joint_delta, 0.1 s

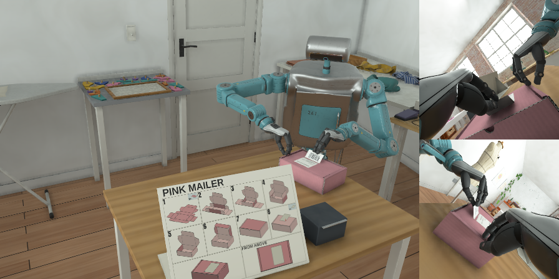R joints 96 60 -86 109 93 -26 -10, 595 -149 84, 26 33 -91, 55 72 42, 8, tips 15 35 125, 21 58 125, 4 58 125. L joints 47 19 -43 118 2 -44 40, 596 -19 106, 57 -49 -65, -61 27 -74, 0, tips 16 -38 124, 24 -47 125, 4 -51 125. Torso joints 148. Base. Camera 2124 -117 801, -89 -22 -41, -24 97 1

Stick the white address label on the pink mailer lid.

R497497497495502497497501t500500500i500500500m501500500 L602509474478627392473501t499501500i499499500m500499500 B500500500
